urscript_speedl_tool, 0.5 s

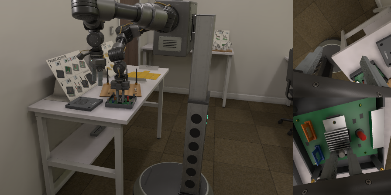R -151 556 1493, 0 100 0, 99 0 -12, 20. L -239 358 1220, -1 100 0, -48 0 88, 80. Base. Camera 596, 1 34 94, 100 -2 0

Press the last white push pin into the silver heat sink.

speedl(in_tool([0.043, 0.009, -0.066, 0.00, 0.00, -0.02]), a=5) # right
rq_move(208) # right
speedl(in_tool([0.000, 0.000, 0.000, 0.00, 0.00, 0.00]), a=5) # left
rq_move(70) # left
set_base([0.000, 0.000, 0.000])
